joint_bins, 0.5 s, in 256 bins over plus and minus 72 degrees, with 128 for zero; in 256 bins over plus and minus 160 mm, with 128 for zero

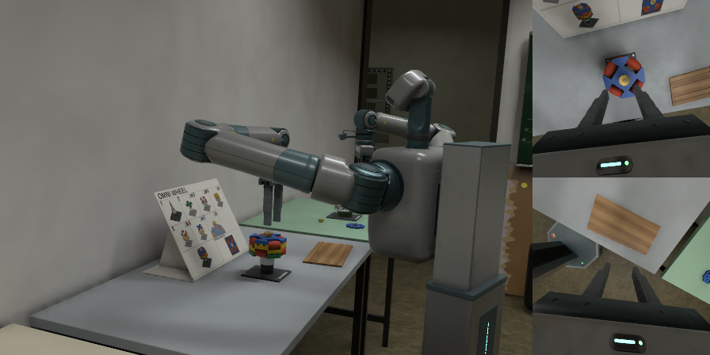R joints 117 64 -93 130 -67 99 -153, 421 -314 255, 0 0 -100, 66 -75 0, 52. L joints 106 35 -92 124 -76 88 -74, 471 123 187, 0 0 -100, 29 -96 0, 60. Torso joints 656. Base. Camera -627 1360 540, 67 -73 -13, -73 -68 4

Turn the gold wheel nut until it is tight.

128 128 128 128 128 128 128 104 136 131 132 133 138 130 131 119 127 128 128 128
